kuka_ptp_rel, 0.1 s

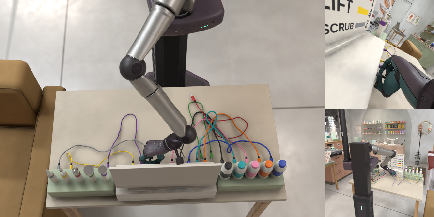R joints 43 108 52 71 44 -87 -21, 541 -233 832, 17 -27 -95, -21 -95 23, 0, tips 18 35 106, 19 55 108, 7 45 63, -10 43 56, -22 41 51. Torso joints 920. Base. Camera 1149 -285 2581, -44 8 -90, 22 98 -1

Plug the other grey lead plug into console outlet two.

; hold
